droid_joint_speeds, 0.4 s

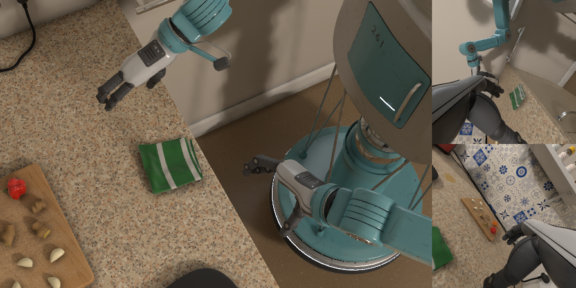R joints 59 23 -39 106 15 -91 28, 602 -160 1053, 29 -16 -94, 95 17 26, 82, tips 15 -2 124, 21 95 126, 4 95 126. L joints 117 59 -114 117 113 -29 -52, 479 141 1059, 41 -16 -90, 0 99 -17, 96, tips 16 12 123, 21 -106 124, 4 -106 126. Torso joints 317. Camera 788 434 2094, -24 -37 -90, -88 47 4

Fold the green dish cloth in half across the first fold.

done
